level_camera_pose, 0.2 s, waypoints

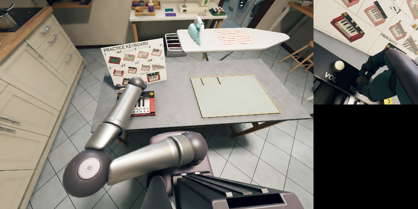R -116 586 433, 0 100 -1, -7 1 100, 14, tips 15 31 125, 24 61 125, 6 61 125, -10 42 59, -21 41 54. Base. Head -4 60. Camera 666, 0 87 50, 100 0 0
R471646358500600499493501600014t500500500i500500500m500500500r500500500l500500500 B500500500 E500500

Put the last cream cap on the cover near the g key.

R471646358500600499493501600031t500492500i500509500m500509500r500499503l500500501 B500500501
